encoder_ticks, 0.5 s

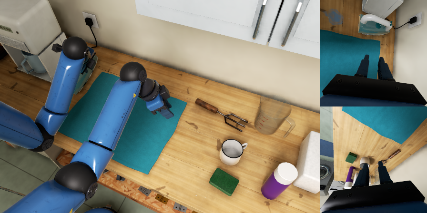R joints -47 47 60 -20 -93 51, 584 212 265, 41 -7 -91, 14 99 -1, 28. L joints 35 7 127 -28 -111 -98, 354 529 278, 0 54 -84, 73 57 37, 28. Torso joints 845. Camera 434 -278 1001, 14 57 -81, 94 -33 -6
1513,2587,2728,1818,989,2632,28,2448,2127,3493,1729,783,932,28,845

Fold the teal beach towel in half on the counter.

1473,2672,2574,1760,1072,2714,29,2620,2152,3473,1748,785,617,28,845
